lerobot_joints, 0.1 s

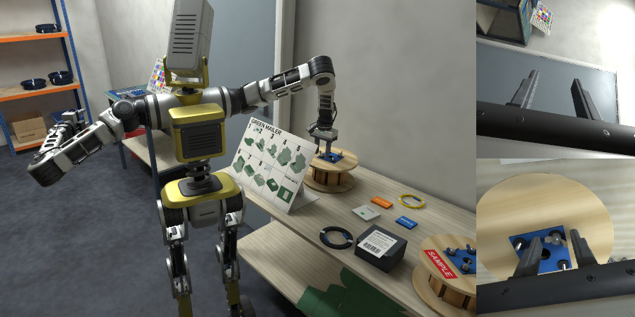R joints 52 138 -104 111 108 -44 27, 34 -580 946, 1 -1 -100, 91 41 0, 43. L joints -52 57 47 120 -26 20 4, 419 394 1129, 91 -41 0, 0 0 100, 50. Torso joints 479. Base. Camera -1119 223 1620, 84 -29 -46, -34 -94 -2
{"right_j1.pos": 52.2, "right_j2.pos": 137.7, "right_j3.pos": -104.1, "right_j4.pos": 110.7, "right_j5.pos": 107.7, "right_j6.pos": -43.9, "right_j7.pos": 27.4, "right_grip.pos": 39, "left_j1.pos": -52.2, "left_j2.pos": 57.0, "left_j3.pos": 47.1, "left_j4.pos": 119.8, "left_j5.pos": -26.0, "left_j6.pos": 20.0, "left_j7.pos": 4.4, "left_grip.pos": 45, "t1.pos": 478.8, "forward.pos": 0.0, "left.pos": 0.0, "turn_left.pos": 0.0}

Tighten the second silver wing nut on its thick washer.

{"right_j1.pos": 55.9, "right_j2.pos": 138.3, "right_j3.pos": -104.5, "right_j4.pos": 110.6, "right_j5.pos": 105.3, "right_j6.pos": -46.8, "right_j7.pos": 1.8, "right_grip.pos": 39, "left_j1.pos": -52.2, "left_j2.pos": 57.0, "left_j3.pos": 47.1, "left_j4.pos": 119.8, "left_j5.pos": -26.0, "left_j6.pos": 20.0, "left_j7.pos": 4.5, "left_grip.pos": 45, "t1.pos": 478.8, "forward.pos": 0.0, "left.pos": 0.0, "turn_left.pos": 0.0}
